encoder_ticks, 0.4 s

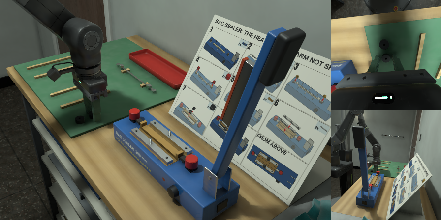R joints -102 44 96 0 40 8, 30 462 24, 0 0 -100, -100 -6 0, 36. Torso joints 472. Base. Camera 816 198 571, -70 45 -55, 53 85 1
891,2550,3138,2049,2503,2142,36,472,0,0,2048

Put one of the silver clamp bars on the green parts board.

891,2503,3131,2049,2558,2143,18,472,0,0,2048
